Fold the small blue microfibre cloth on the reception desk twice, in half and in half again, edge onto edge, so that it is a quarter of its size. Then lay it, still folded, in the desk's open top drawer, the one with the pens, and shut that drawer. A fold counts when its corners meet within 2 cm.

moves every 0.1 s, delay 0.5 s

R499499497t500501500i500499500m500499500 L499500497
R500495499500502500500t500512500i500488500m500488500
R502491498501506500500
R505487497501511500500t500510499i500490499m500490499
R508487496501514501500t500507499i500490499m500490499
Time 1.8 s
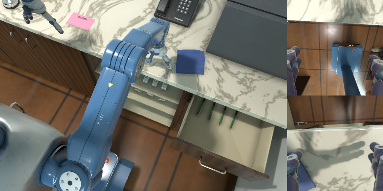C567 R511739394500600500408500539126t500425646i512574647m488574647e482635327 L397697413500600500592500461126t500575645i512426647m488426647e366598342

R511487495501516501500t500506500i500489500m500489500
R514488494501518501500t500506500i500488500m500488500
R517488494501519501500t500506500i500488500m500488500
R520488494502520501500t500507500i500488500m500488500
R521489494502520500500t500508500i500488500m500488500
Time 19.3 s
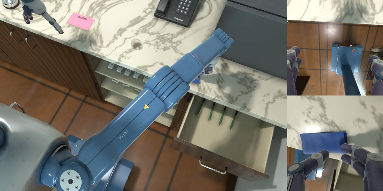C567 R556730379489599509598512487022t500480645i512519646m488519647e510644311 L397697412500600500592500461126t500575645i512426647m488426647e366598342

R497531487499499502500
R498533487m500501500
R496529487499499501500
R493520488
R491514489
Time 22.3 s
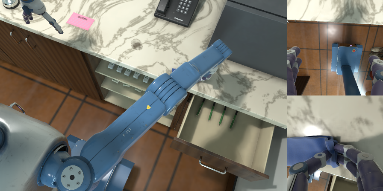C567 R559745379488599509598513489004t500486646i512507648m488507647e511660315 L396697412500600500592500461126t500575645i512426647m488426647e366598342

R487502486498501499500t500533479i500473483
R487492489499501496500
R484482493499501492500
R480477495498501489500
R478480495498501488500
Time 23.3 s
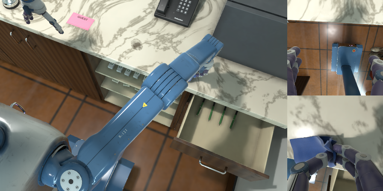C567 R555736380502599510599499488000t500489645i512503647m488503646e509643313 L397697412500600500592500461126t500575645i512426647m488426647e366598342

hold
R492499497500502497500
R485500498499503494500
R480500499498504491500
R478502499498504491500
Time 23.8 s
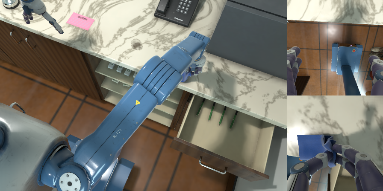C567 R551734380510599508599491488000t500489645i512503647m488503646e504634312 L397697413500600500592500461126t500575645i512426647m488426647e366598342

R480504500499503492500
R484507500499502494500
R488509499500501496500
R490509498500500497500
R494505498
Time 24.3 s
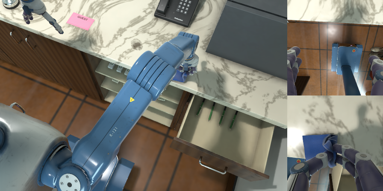C567 R546735381517598507598484485000t500489644i512503647m488504647e500631314 L397697412500600500592500461126t500575645i512426647m488426647e366598342

hold
hold
hold
hold
hold
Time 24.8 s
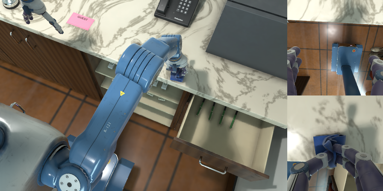C567 R538739382527596505595474483000t500490644i512503647m488504647e493629318 L397697413500600500592500461126t500575645i512426647m488426647e366598342

R497499497500496499500
R495499497500492499500
R495499497500493500500
R498499497
hold
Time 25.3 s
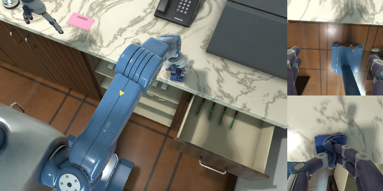C567 R538739382527596505595474483000t500490644i512503647m488504647e492629319 L397697412500600500592500461126t500575645i512426647m488426647e366598342

hold
hold
R499499497t500530481i500474484
R497498498t500522487i500483489m500484490
R496498498t500504497i500502497m500502497
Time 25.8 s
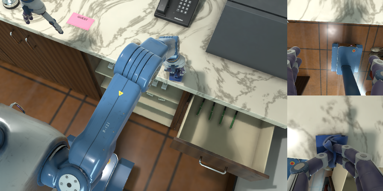C567 R536739382526596508596474491000t500490644i512503647m488503646e492628318 L396697412500600500592500461126t500575645i512426647m488426647e366598342

R496499498t500491501i500515499m500515500
R497499497t500488502i500516500m500516501
R496499497t500487502i500515500m500515501
R496499498t500494501i500507500m500506500
R495498498t500499500i500501500
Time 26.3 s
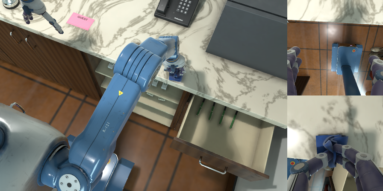C567 R535739382526596508596474490000t500490644i512504647m488504646e492628318 L397697412500600500592500461126t500575645i512426647m488426647e366598342

R493493498i500500501m500499500
R491487499t500506498i500496499m500495499
R493480499497502500500t500511496i500492498m500492498
R498475498494504502500t500512496i500491497m500491497
R503475499493505503500t500506499i500495499m500495499
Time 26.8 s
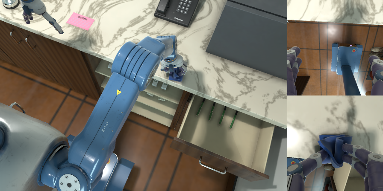C567 R534739383526596508596474490027t500478646i512521646m488521646e490628319 L397697412500600500592500461126t500575645i512426647m488426647e366598342

R506480498493505503500t500492503i500505502m500506502
R505489497
hold
hold
hold
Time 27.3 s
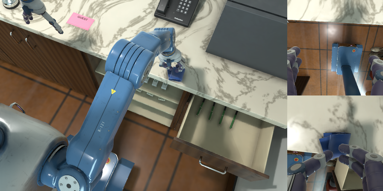C567 R531731383525597502596475489008t500489642i512514644m488513644e487624319 L396697412500600500592500461126t500575645i512426647m488426647e366598342

R501501499500500502500t500494500i500506500m500506500
R503504500501500504500t500482500i500518500m500518500
R504506501501500505500t500471500i500529500m500528500
R504505501501500506500t500475500i500526500m500525500
R504504501501500506500
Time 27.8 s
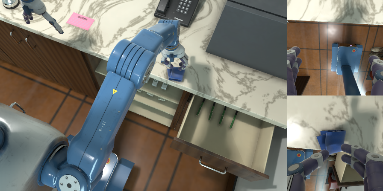C567 R533727383523597496596477486022t500480645i512519647m488519646e488625319 L397697413500600500592500461126t500575645i512426647m488426647e366598342

R503505500501501505500
R503506500501501504500
R502508499501500504500t500499500
R501509498m500501500
R500510497500500501500
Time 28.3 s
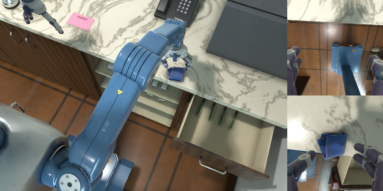C567 R534730385514599497598485486078t500452646i512547647m488546647e491629319 L397697413500600500592500461126t500575645i512426647m488426647e366598342

R499510497
R499511496
R499511497
R499510496
R499510496
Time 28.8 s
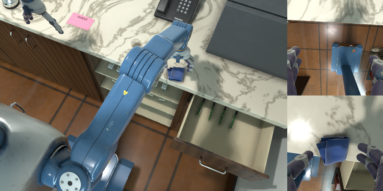C567 R535734386508600498599492486085t500448646i512551647m488550647e494635320 L397697413500600500592500461126t500575645i512426647m488426647e366598342

R499509496
R499505496
R499501496
hold
hold
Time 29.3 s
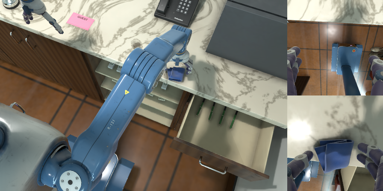C567 R535741386507600498599492486086t500448646i512551647m488551647e495639322 L397697413500600500592500461126t500575645i512426647m488426647e366598342

R499500496t500506500i500495500m500495500
R498501496t500512500i500489500m500489500
R498502495i500489500m500489500
R498501495t500503500i500497500m500496500
R498501495t500516498i500487499m500487499
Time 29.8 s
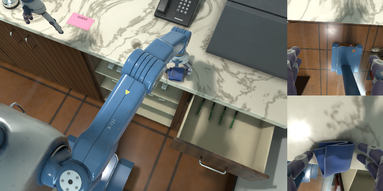C567 R535743386507600498599492486086t500448646i512551647m488551647e495640322 L397697412500600500592500461126t500575645i512426647m488426647e366598342

R498501496t500532491i500474495m500474495
R498501496t500536488i500470493m500471493
R498501496t500524492i500477494m500477494
Rt500508499i500488498m500488498
Rt500499503i500496501m500495501
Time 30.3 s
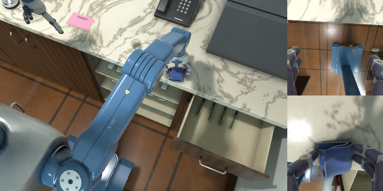C567 R535743386508600498599492486066t500458646i512541647m488541647e495640323 L397697413500600500592500461126t500575645i512426647m488426647e366598342

Rt500495504i500500502m500499502
Rt500495504i500501502m500500502
Rt500496503m500501501
Rt500497502
Ri500500501m500501501
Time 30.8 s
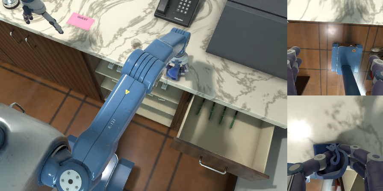C567 R535744386507600498599492486008t500490639i512515643m488515643e495641323 L397697413500600500592500461126t500575645i512426647m488426647e366598342

Rt500498501i500501501
hold
hold
Rt500499501
Rt500499501i500501500m500501500
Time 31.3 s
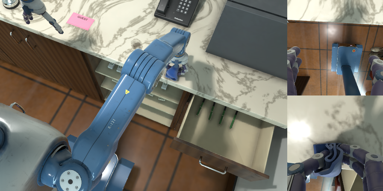C567 R535744386508600498599492486016t500483644i512516645m488516645e495641323 L397697412500600500592500461126t500575645i512426647m488426647e366598342

R497500496t500491501i500509501m500508501
R496500496t500478502i500523502m500523502
R495499496t500469500i500531500m500531500
R495499496t500473499i500526499m500526499
R495499496t500479498
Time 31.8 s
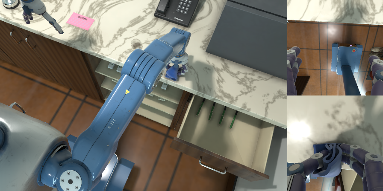C567 R535744386508600498599492486018t500482645i512517646m488517646e495641323 L397697412500600500592500461126t500575645i512426647m488426647e366598342

R496500497t500486498
R496499497
R496499497
R496499497t500499500
R496499497t500503500
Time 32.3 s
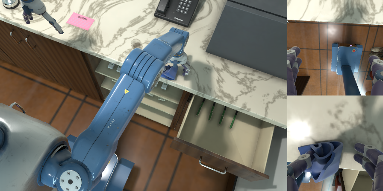C567 R534744386507600498599492486074t500454646i512545647m488544647e494640323 L397697412500600500592500461126t500575645i512426647m488426647e366598342

R496499497t500506501
R496499497t500507501
R496499497
R496499497t500504501
R496499498t500503501
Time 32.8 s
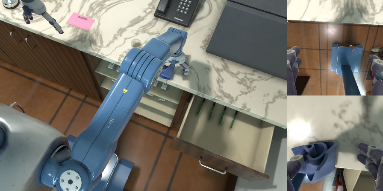C567 R532744387507600498599492486093t500441644i512551646m488550646e493640324 L397697412500600500592500461126t500575645i512426647m488426647e366598342

R496499498
R496499497
R496499497
R496499498t500499500
R496499498
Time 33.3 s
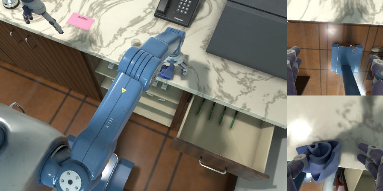C567 R530744387507600498599492486086t500448645i512551646m488551646e493639324 L396697412500600500592500461126t500575645i512426647m488426647e366598342

R496499498t500498499
R496499497
Rt500498499
Rt500498500
hold
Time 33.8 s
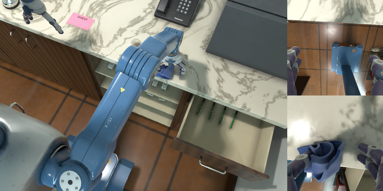C567 R528744387507600498599492486084t500450646i512551646m488551646e492639324 L397697412500600500592500461126t500575645i512426647m488426647e366598342

hold
hold
R499496498
R497492499
R494490500
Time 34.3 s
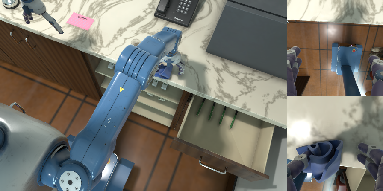C567 R527744387507600498599492486086t500448645i512551646m488551646e491638324 L396697412500600500592500461126t500575645i512426647m488426647e366598342

R491492501
R489493502t500501500
R489493504
R489494504
R490495503
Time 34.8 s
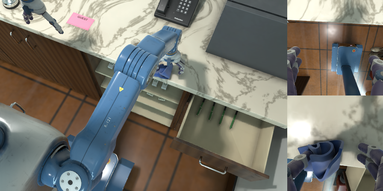C567 R527742388507600498599492486087t500447645i512551646m488551646e490638324 L397697413500600500592500461126t500575645i512426647m488426647e366598342

R493496500
hold
hold
hold
hold
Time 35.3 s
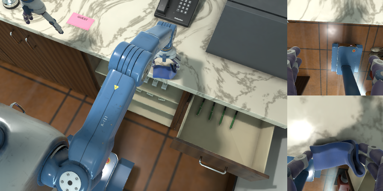C567 R522740391508600498599492486086t500448645i512551646m488551646e487636325 L397697413500600500592500461126t500575645i512426647m488426647e366598342

hold
R501499494501498501500t500506500i500494500m500494500
R502498491501497503500t500512500i500488500m500488500
R504499492501497505500i500488500m500488500
R504500494500499505500t500508500i500488500m500488500
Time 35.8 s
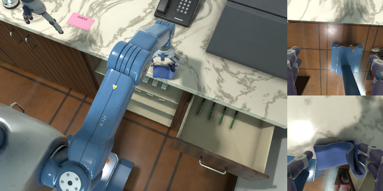C567 R521739391507600498599492486086t500448645i512551646m488551646e486635326 L397697412500600500592500461126t500575645i512426647m488426647e366598342

R505501495500500505500t500504500i500488500m500488500
R504501495501500504500t500508500i500495500m500495500
R504500495501500504500t500504500i500495500m500495500
R504500494501500505500t500505500i500497500
R504501494500500505500t500505500
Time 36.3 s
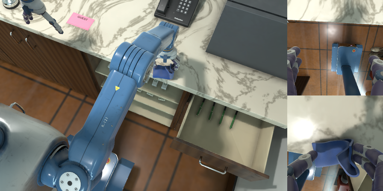C567 R522739389504600499599496489067t500457645i512542646m488541646e488635324 L396697412500600500592500461126t500575645i512426647m488426647e366598342

R504503493500500505500t500509499i500494499m500494499
R503503493500501505500t500503500i500499500m500499500
R502503493500501505500
R501503492
R500503492499500502500
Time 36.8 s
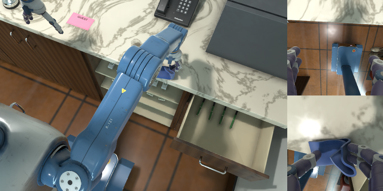C567 R524740388494600500599506490048t500466645i512531647m488531647e493637323 L396697412500600500592500461126t500575645i512426647m488426647e366598342

R500502492
R500502493499500501500
hold
hold
hold
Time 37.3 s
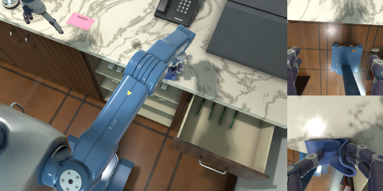C567 R526741387487599500599513489042t500470645i512529646m488529646e497641322 L397697413500600500592500461126t500575645i512426647m488426647e366598342

hold
R496502492
R497502492499500500500t500505500i500495500m500495500
R498502493499500497500
R498503493499500495500t500505500i500495500m500495500
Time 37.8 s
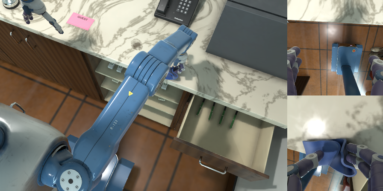C567 R528742387486599500598514489042t500470645i512529647m488529647e497643322 L397697413500600500592500461126t500575645i512426647m488426647e366598342

R498503494499500494500t500505500i500495500m500495500
R499501495499500494500t500505500i500495500m500495500
R500501496499500494500t500505500i500495500m500495500
R501501496499501494500t500505500i500495500m500495500
R502501496500501494500t500505500i500495500m500495500
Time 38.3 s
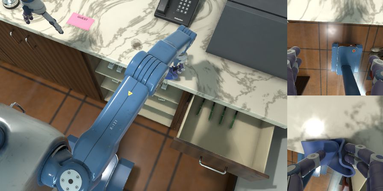C567 R528742387489599500599511490034t500474645i512525647m488525647e497642322 L397697412500600500592500461126t500575645i512426647m488426647e366598342

R501500496500500494500t500505500i500495500m500495500
R501499497500500495500t500505500i500495500m500495500
R502499497499500496500t500505500i500495500m500495500
R503499496499500497500t500505500i500495500m500495500
R503499496500500498500t500505500i500495500m500495500
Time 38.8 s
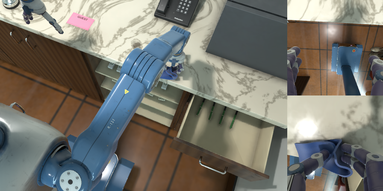C567 R529743387500600499599500489020t500481645i512519647m488518647e494640323 L397697412500600500592500461126t500575645i512426647m488426647e366598342

R502499496t500505500i500495500m500495500
Rt500505500i500495500m500494500
Rt500506500i500494500m500494500
R502497497t500502499i500493499m500493499
R506494497i500492499m500491499
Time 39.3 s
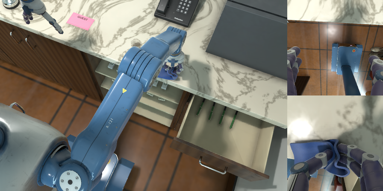C567 R531743387506600498599493490006t500488645i512512647m488512647e493639323 L396697413500600500592500461126t500575645i512426647m488426647e366598342

R511493497499501501500t500505498i500496498m500495498
R513493496499502503500t500519492i500488494m500487494
R512494494499502504500t500531483i500479488m500478487
R508493494498502504500t500537475i500472483m500471482
R499493494498502501500
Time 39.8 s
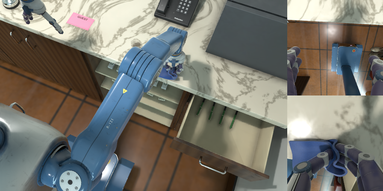C567 R532743387507600498599493489003t500489647i512508648m488509648e493639323 L396697412500600500592500461126t500575645i512426647m488426647e366598342

R489493494498501497500m500472483
R485495493498500496500
R489499492498500498500
hold
R496505490t500534477
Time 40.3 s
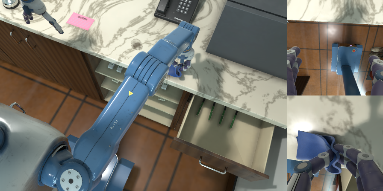C567 R539738389502600498599497486000t500492646i512505647m488507648e497643322 L397697412500600500592500461126t500575645i512426647m488426647e366598342

hold
hold
hold
hold
hold
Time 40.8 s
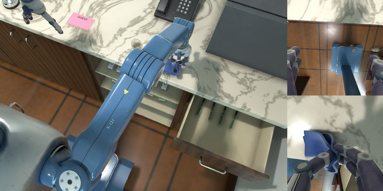C567 R537735390507600498599493486000t500492646i512505647m488507647e495640323 L396697412500600500592500461126t500575645i512426647m488426647e366598342

hold
hold
hold
hold
hold
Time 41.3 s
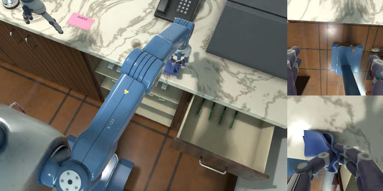C567 R537735390507600498599493486000t500492646i512505647m488507648e495640323 L396697412500600500592500461126t500575645i512426647m488426647e366598342

hold
hold
hold
hold
hold
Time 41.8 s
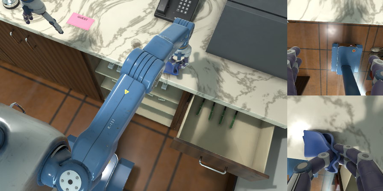C567 R537735390507600498599493486000t500492646i512505647m488507648e495640323 L396697412500600500592500461126t500575645i512426647m488426647e366598342

hold
hold
hold
hold
hold
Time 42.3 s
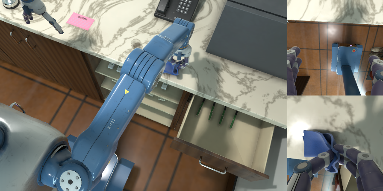C567 R537735390507600498599493486000t500492646i512505647m488507648e495640323 L397697413500600500592500461126t500575645i512426647m488426647e366598342

hold
hold
hold
hold
hold
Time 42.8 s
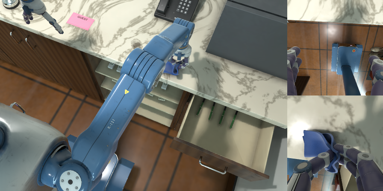C567 R537735390507600498599493486000t500492646i512505647m488507648e495640323 L397697413500600500592500461126t500575645i512426647m488426647e366598342

hold
hold
hold
hold
hold
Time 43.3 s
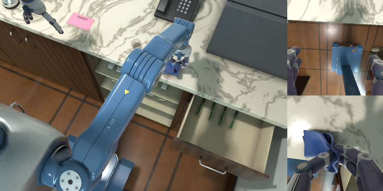C567 R537735390507600498599493486000t500492646i512505647m488507648e495640323 L397697412500600500592500461126t500575645i512426647m488426647e366598342

hold
hold
hold
hold
hold
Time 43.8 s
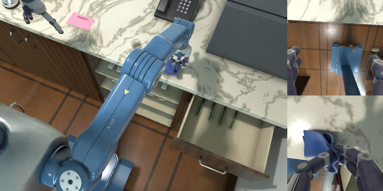C567 R537735390507600498599493486000t500492646i512505647m488507648e495640323 L397697412500600500592500461126t500575645i512426647m488426647e366598342

hold
hold
hold
hold
hold
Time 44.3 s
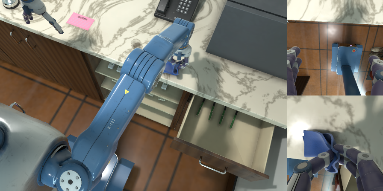C567 R537735390507600498599493486000t500492646i512505647m488507648e495640323 L397697412500600500592500461126t500575645i512426647m488426647e366598342

hold
hold
hold
hold
hold
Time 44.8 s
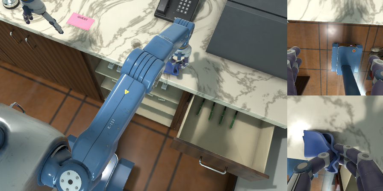C567 R537735390507600498599493486000t500492646i512505647m488507648e495640323 L397697412500600500592500461126t500575645i512426647m488426647e366598342

hold
hold
hold
hold
hold
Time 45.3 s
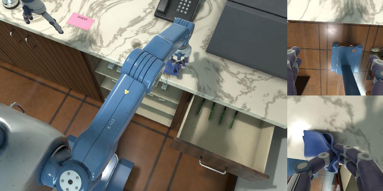C567 R537735390507600498599493486000t500492646i512505647m488507648e495640323 L397697412500600500592500461126t500575645i512426647m488426647e366598342

hold
hold
hold
hold
hold
